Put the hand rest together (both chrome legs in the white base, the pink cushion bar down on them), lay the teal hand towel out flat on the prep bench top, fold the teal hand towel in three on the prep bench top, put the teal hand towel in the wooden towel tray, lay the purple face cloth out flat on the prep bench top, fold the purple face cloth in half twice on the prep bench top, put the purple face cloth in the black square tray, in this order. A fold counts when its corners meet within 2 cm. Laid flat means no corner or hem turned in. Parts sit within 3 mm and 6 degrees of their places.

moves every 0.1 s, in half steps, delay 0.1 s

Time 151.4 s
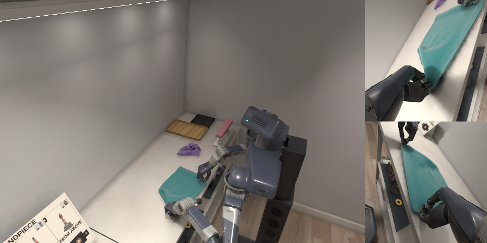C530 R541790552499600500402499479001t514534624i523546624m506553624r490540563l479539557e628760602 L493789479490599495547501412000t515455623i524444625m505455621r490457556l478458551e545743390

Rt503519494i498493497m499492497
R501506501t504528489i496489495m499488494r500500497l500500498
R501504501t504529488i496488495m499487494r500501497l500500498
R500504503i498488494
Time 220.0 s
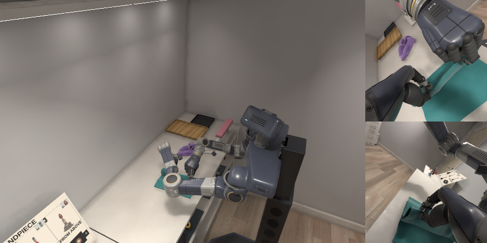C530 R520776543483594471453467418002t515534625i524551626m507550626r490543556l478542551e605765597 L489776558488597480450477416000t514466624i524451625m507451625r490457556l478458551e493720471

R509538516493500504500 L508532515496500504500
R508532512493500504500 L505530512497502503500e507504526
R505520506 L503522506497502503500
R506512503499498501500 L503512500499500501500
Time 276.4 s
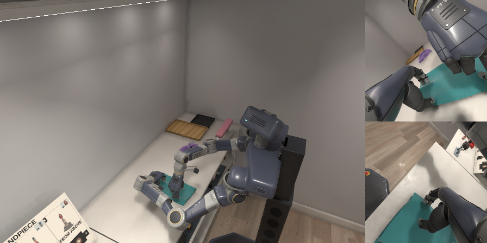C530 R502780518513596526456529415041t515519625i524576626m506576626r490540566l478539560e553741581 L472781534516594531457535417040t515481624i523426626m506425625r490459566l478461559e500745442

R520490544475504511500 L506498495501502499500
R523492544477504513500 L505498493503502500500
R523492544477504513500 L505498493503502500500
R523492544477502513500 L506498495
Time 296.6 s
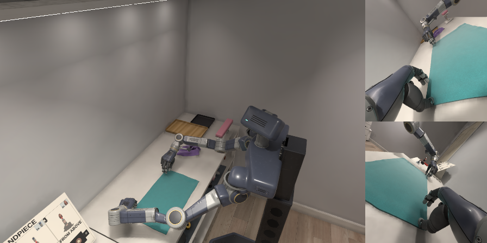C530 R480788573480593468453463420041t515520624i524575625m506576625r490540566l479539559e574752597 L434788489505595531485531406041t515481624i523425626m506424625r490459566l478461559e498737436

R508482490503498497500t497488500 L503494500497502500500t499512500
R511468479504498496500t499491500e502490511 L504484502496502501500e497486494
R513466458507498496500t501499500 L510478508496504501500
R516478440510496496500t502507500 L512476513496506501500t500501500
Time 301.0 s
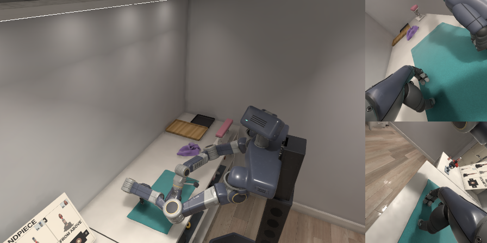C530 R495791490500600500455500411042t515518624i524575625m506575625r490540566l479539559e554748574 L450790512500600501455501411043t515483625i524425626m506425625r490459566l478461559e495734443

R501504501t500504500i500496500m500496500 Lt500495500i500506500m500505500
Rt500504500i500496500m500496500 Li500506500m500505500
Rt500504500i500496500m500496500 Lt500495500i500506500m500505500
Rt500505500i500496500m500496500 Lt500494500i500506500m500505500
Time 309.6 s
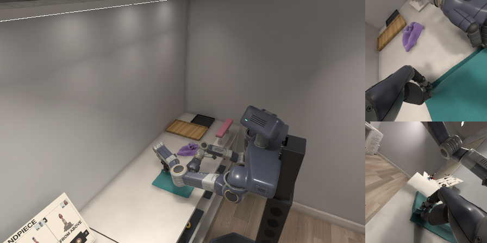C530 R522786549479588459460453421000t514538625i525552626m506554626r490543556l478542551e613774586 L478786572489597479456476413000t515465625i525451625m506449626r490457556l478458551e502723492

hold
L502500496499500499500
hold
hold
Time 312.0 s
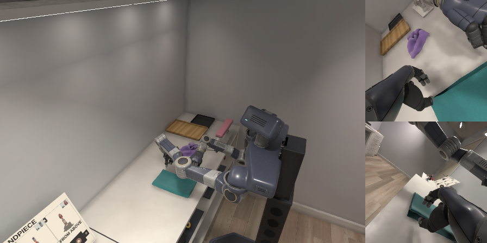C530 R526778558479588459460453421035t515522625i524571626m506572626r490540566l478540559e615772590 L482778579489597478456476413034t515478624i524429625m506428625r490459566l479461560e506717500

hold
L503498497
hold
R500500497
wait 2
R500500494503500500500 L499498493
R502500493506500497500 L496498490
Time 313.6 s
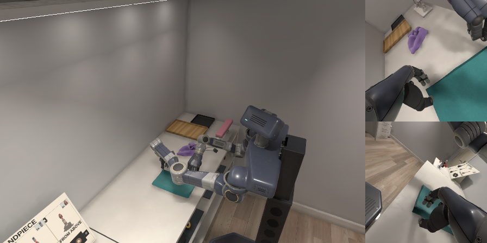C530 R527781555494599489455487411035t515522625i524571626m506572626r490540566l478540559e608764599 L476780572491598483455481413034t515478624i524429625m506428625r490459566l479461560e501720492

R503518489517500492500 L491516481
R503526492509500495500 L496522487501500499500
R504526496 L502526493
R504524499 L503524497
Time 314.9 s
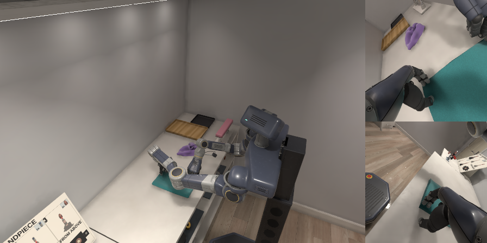C530 R528788554500600500455500411034t515522625i524571625m506571625r490540566l478540559e606763600 L474787569493599485455483412034t515478624i524429625m506428625r490459566l479461560e500725488

R497480494 L500478494
R498474491 L502478493503500497500
R499474493i500500501 L505480493503500497500
R500480494 L505484493
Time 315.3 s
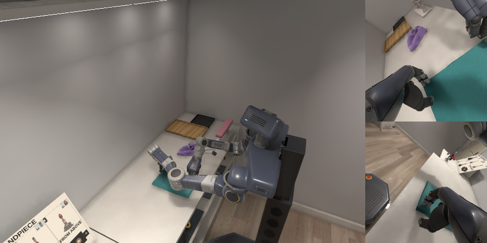C530 R527784554500600500455500411034t515522625i524571625m506572626r490540566l478540559e603761601 L474783568494599487455485412034t515478624i524428625m506428625r490459566l479461560e499724486

R500488497 L504488496
L503494497
R501498499
hold
hold
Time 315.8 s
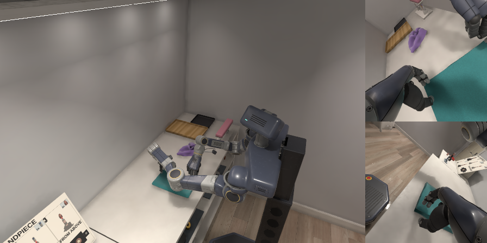C530 R527782553500600500455500411034t515522625i524571626m506572626r490540566l478540559e602760602 L474782567494599487455486412034t515478624i524428625m506428625r490459566l479461560e498723484

R497498497501500501500t500493500i500508500m500508500 L502498496503500500500t500509500i500491500m500491500
R493498493503500506500t500484500i500516500m500516500 L502498493506500503500t500517500i500483500m500483500
R488500487502500509500t500477500i500523500m500523500 L502500487508500506500t500523500i500477500m500477500e487502468
R485500481504500510500e491498502 L504500483510502508500
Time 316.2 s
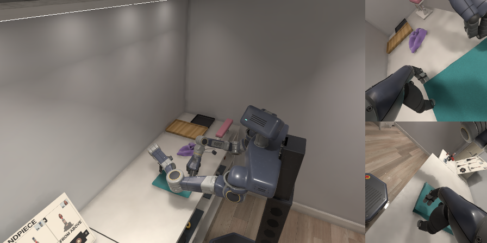C530 R526782553497600501455499411056t515512625i524583626m506583626r490540566l478540559e601760602 L474781567492599490455488411058t515489625i524416625m506416626r490459566l479461560e497724482

R483498478506500513500 L505498479512502511500
R479496473506500516500i500503499 L505498476515502511500
R477498472506500516500 L504498475515502511500
R479500473506498516500 L505500476515500511500
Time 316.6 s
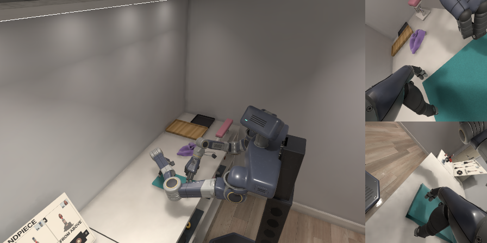C530 R521781548487599505455499411083t515498625i524596626m506596626r490540566l478540559e599761602 L474781563484599500455493411083t515502624i524404625m506404625r490459566l479461560e494726470

R480500475506498516500 L507500478515500511500
R482500474506500516500 L507500478515502511500
R479500473508500517500 L507502478515502511500
R477502475506500516500 L504502478515502511500
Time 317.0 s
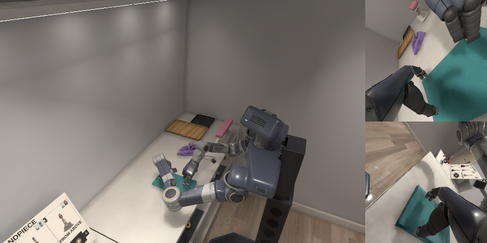C530 R515781542476596510456498410083t515498625i524596625m506596626r490540566l478540559e596762600 L475782558476596511454499411084t515502624i524404625m506404625r490459566l479461560e493730458

R484508482504500513500 L505508482511502509500
R493514490502500509500 L505512488505500506500
R499514496 L503510494e502504493
R501510499 L501508499
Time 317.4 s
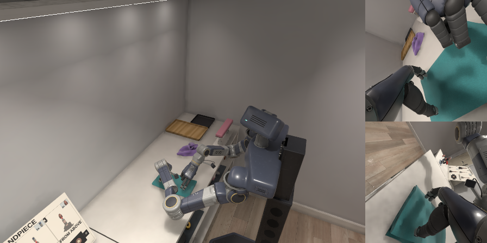C530 R512784539468594513456497410083t515498625i524596625m506596626r490540566l478540559e596764597 L476784555471594518454503411084t515502624i524404625m506404625r490459566l479461560e495734450

hold
hold
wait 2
R503500500 L503498500
hold
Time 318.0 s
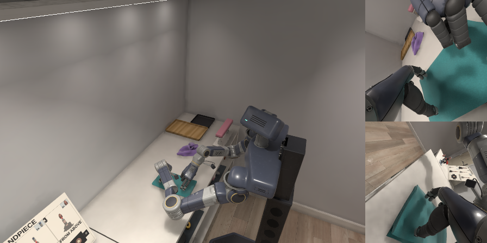C530 R512785539468594513456497410083t515498625i524596625m506596626r490540566l478540559e596765597 L476784555471594518454503411084t515502624i524404625m506404625r490459566l479461560e495735450

R503498500
R503498500 L501500501
hold
hold
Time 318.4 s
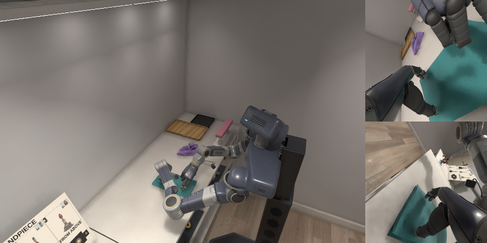C530 R512785539468594513456497410083t515498625i524596625m506596626r490540566l478540559e597765597 L476785556471594518454503411084t515502624i524404625m506404625r490459566l479461560e495735450

R501500499 L503500497
R503502497 L503502497
R503504497 L501506499501502499500
R501508499 L500508500
R503512500 L500510500503500500500
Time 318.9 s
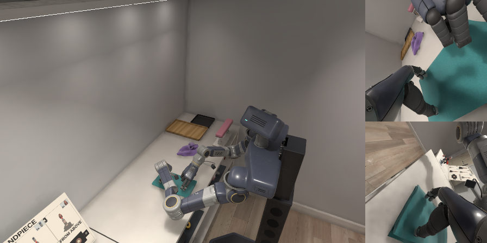C530 R512785539468594513456497410083t515498625i524596625m506596626r490540566l478540559e597765596 L476785556471594519453503412084t515502624i524404625m506404625r490459566l479461560e495735450

R503512500499500501500 L503510500503500500500
R500510500 L504510499
R500510500 L501508499
L501506499
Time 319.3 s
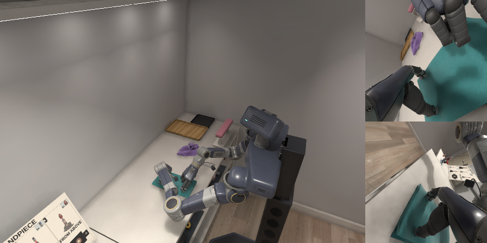C530 R512788539467594512456496410083t515498625i524596625m506596626r490540566l478540559e599766595 L476788556472594520453505412084t515502624i524404625m506404625r490459566l479461560e496737450

R500504500 L503504497501500499500
Lt501501500
Rt501500500
hold
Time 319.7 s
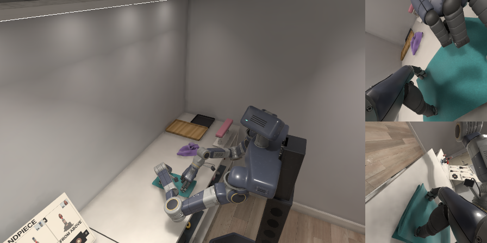C530 R512789539467594512456496410084t515497624i524596625m506596626r490540566l478540559e599767595 L476788556472594521453506412084t514503624i523404625m506404625r490459566l479461560e496738449

hold
R501502499t500505500i500494501m500496500 Lt501495500i500506500m500505500
Ri500494500 L501504499
Rm500496500 Lt501495500i500506500m500505500
R501502499t501505500i500495500m500495500 Lt501494500i500506500m500505500
Rt501505500i500494500 Lt501494500i500507500m500505500
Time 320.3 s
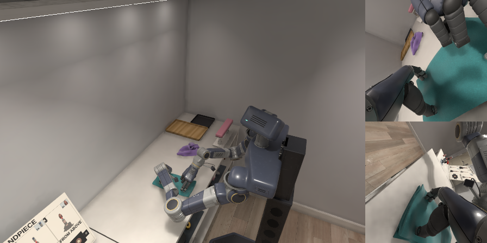C530 R512789539467594512456496410076t514500624i524592625m506592626r490540566l478540559e599767595 L476789556472594521453506412076t514500624i523408625m506409625r490459566l479461560e496738450

Rt501505500i500494500m500495499 Lt501493501m500505500
Rt501506500i500494500m500495499 Lt502493501i501506501m500505500
Rt501506500i500494500m500495500 Li501507501m500505500
Rt501506500i500494500m500495500 Lm500505500
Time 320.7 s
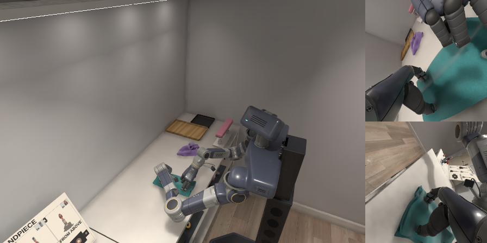C530 R512789539467594512456496410066t514505624i523587625m506585625r490540566l478540559e599767595 L476789556472594521453506412065t514495624i523414625m506415625r490459566l479461560e496738449

Rt501506500i501494500m500495500 Li500504500m500505500
Rt501506500i501494500m500495500 Lt501497500i500504500m500505500
Rt501506500m500495500 Lt501497500m500505500
Rt501505500i500495500m500495500 Lt501496500i500505500m500505500
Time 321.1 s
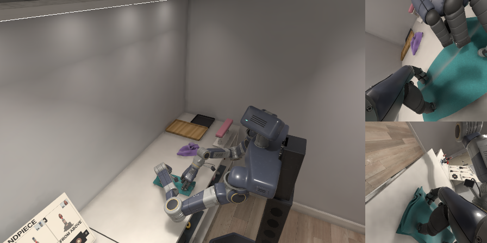C530 R512789539467594512456496410055t514510624i524582625m506579625r490540566l478540559e599767595 L476788556472594521453506412058t514493625i524417626m506421625r490459566l479461560e496738449

Rt501505500i500495500m500495500 Lt501496500m500505500
Rt501505500i500495500m500495500 Lt501496500m500505500
Rt501505500i500495500m500495500 Lt501495500i500505500m500505500
Rt501505500i500495500m500495500 Lm500505500
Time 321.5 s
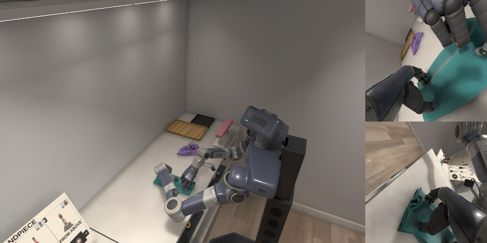C530 R512789539467594512456496410047t514514624i524578625m506574625r490540566l478540559e599767595 L476788556472594521453506412052t514491624i524419626m506427626r490459566l479461560e496738449

Rt501505500m500495500 Lt501495500i500505500m500505500
Rt501505500i500496500m500495500 Lt501494500i500505500m500506500
Rt501505500i500496500m500495500 Li500506500m500506500
Rt501505500i500496500m500494500 Lt501494500i500506500m500506500
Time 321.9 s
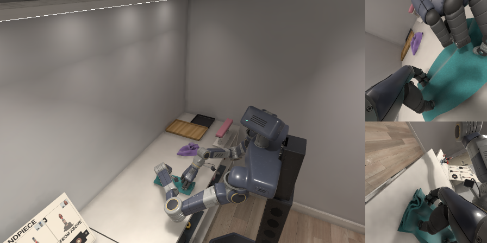C530 R512789539467594512456496410041t514516624i523574625m506570626r490540566l478540559e599767595 L476788556472594521453506412043t514486624i523423626m506433626r490459566l479461560e496738449

Rt501505500i500496500m500494499 Lt501494500i500507500m500506500
Rt501506500i500496500m500494499 Lt501494500i500507499m500506499
Rt501506500i500495500m500494499 Lt501494500i500508499m500506499
Rt501506500i500495500m500494500 Lt501493500i500507500m500506500
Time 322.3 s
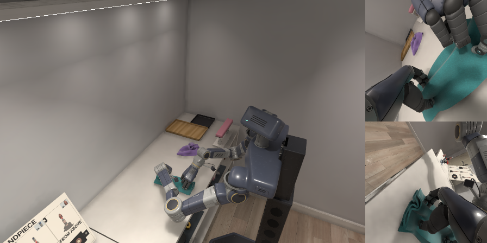C530 R512789539467594512456496410036t514518625i523571625m506566626r490540566l478540559e599767595 L476788556472594521453506412034t514483625i523428626m506439626r490459566l479461560e496738449

Rt501507500i500495500m500494500 Lt501493500i500506500m500506500
Rt501507500i500494500m500493499 Lt501492500i500506500m500506500
Rt501507500i500494500m500492499 Lt501497499i500508499m500507499
Rt501507500i500493500m500493499 Li500508499m500508499
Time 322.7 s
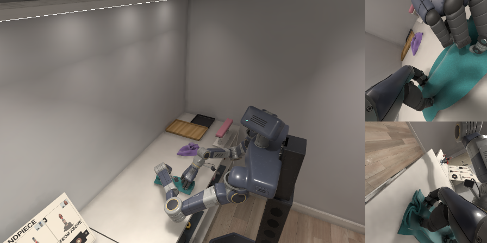C530 R512789539467594512456496410025t514523625i523567626m506561626r490540566l478540559e599767595 L476788556472594521453506412027t514480625i523433626m506444627r490459566l479461560e496738449

Rt501507499i500492499m500493499 Lt501497499i500508499m500502498
Rt501508499i500492499m500493499 Li500507500m500500499
Ri500492499m500493499 Lt501496500i500507500
Rt502507500i500498500m500492499 Lt501493499i500503498m500504499
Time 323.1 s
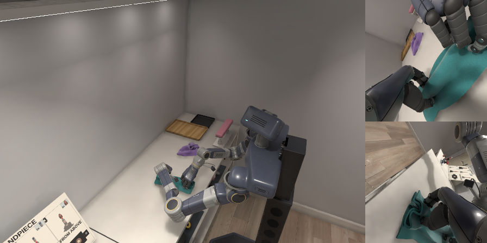C530 R512788539467594512456496410016t513527625i524562626m506556627r490540566l478540559e599767595 L476788556472594521453506412024t514482625i524439627m507446626r490459566l479461560e496738450

Rt502506499i500496499m500496498 Lt501488498i499505497m499507498r500500498l500499498
Rt502511497i499493498m499493496r500500499l500500499 Lt502484497i499506497m499509497r500500497l501500497
Rt503516496i499490497m499491495r500500497l501500497 Ll501500497
Rm499490496 Lr500500497l501499497
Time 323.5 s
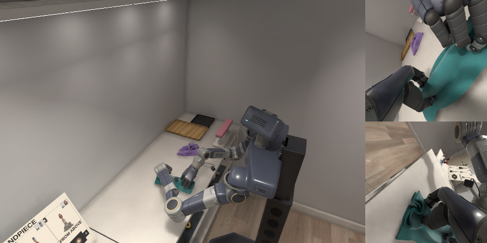C530 R512788539467594512456496410013t513529625i524559626m506555627r490540565l478540559e599767595 L476788556472594521453506412018t515479624i524442625m506449625r490459564l479461557e496738449

Ri499493498r500500497 Lt501487498r500500497l501500497
Rr500500497l500500498 Ll500500498
Rl500500498 Li499505499r500500497l500500498
R501500501t503514496r500500497l500500498 L499502499t501486498l500500498
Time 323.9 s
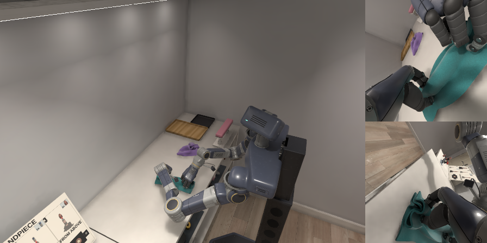C530 R512788539467594512456496410011t513530625i524557626m506554627r490540562l479540556e599767595 L476788556472594521453506412017t515478624i524442625m506449625r490460560l479461554e496738449

R501496501r500501497l500501498 L500498500m499507498r500499497l500499498
R501492501i499494498l500501498 L499494499t501486497i499505498l500499498
R503488500t503514496r500501497l500501498 L499488499t501485497i499506499m499508497
R503482497l500501498 L499480499r499499499l500499499e494484500
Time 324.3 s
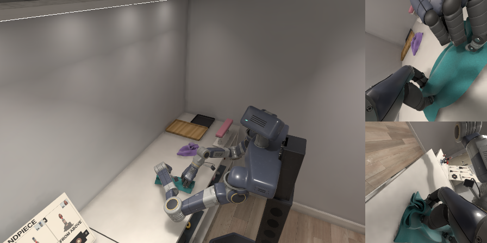C530 R512787539467594512456496410010t513530625i524556626m506554627r490541558l479541553e598766595 L476787556472594521453506412015t515477625i523445624m506450626r490459557l479460552e496738450

R503478497r500501498 L501476499
R503478497l500501499 L501478499t501485497i500504499m500509497l500499499
R503478497r500502499 L501478499r500499499
R501480499 L500478500i499504499
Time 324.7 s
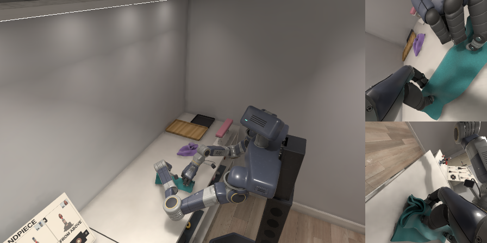C530 R512783539467594512456496410010t513530625i524556625m506554627r490542556l478542551e597765597 L476783556472594521453506412013t515477625i523447625m506450626r490458557l478458551e495735449

R501480499 L499478501t500484497i499505499r500499499
R501480499e489486512 L501478501
R503480500 L503478497t500483496
R503480500 L502480496i499505498
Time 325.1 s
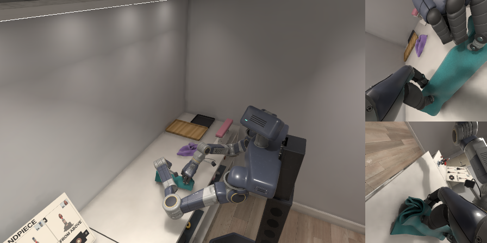C530 R512779539467594512456496410010t513530625i524556625m506554627r490543556l478542551e594762598 L476778556472594521453506412012t516477625i523448625m507451627r490457556l478458551e494733449

R501484499 L500484497
R503490500 L501490499t500483496
R503494500 L503494500
R503496500
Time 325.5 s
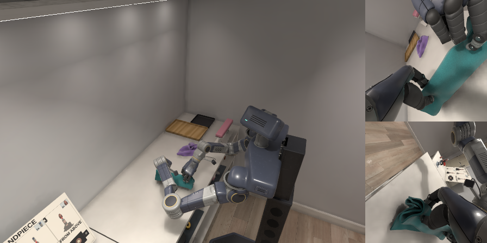C530 R512776539467594512456496410010t513530625i524556625m506554627r490543556l478542551e593761599 L476776555472594521453506412012t516476625i523448625m507451627r490457556l478458551e494732449

hold
hold
R501496499 L500494500
R500492500 L499490501
R500486500 L499486501
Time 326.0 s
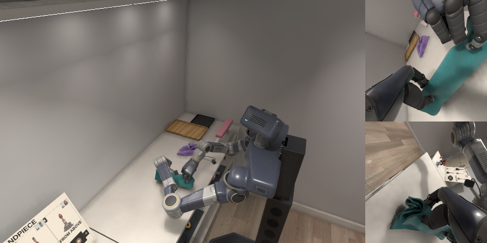C530 R512775539467594512456496410010t513530625i524556625m506554627r490543556l478542551e592760600 L475775556472594521453506412012t516476625i523448625m507451627r490457556l478458551e494731449

R500480500 L500482500
R500476500 L500476500e496482504
R497474503 L500470500
R496472504 L499468501
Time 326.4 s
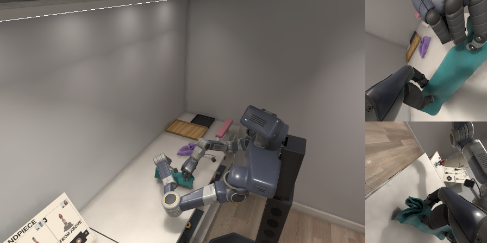C530 R511771539467594512456496410010t513530625i524556625m506554627r490543556l478542551e590758601 L475770556472594521453505412012t516476625i523448625m507450627r490457556l478458551e493729449

R497472503 L500470503
R497474503 L499474501
R497478500 L497478500
R497482500 L497484500
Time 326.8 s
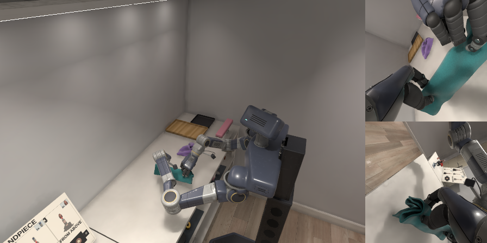C530 R510765540467594512456496410010t513530625i524556625m506554627r490543556l478542551e587755602 L474764557472594521453506412012t515476625i523448625m507451627r490457556l478458551e492726450

R500488500 L497490500
R500494500 L500494500
hold
hold
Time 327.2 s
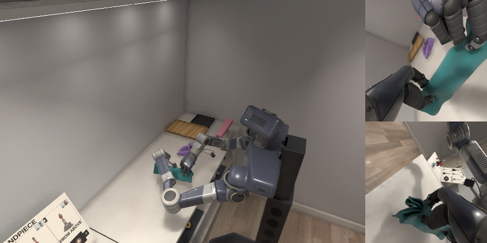C530 R509763540467594512456496410010t513530625i524556625m506554627r490543556l478542551e585753603 L473763557472594521453506412012t515476625i523448625m507451627r490457556l478458551e492725451

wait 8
R499498499500498500500 L499498496
R493498498500496500500 L492498491500498500500
R485494495499494501500 L479494486500494500500
R478492490499492501500 L470490481500492500500e498490491
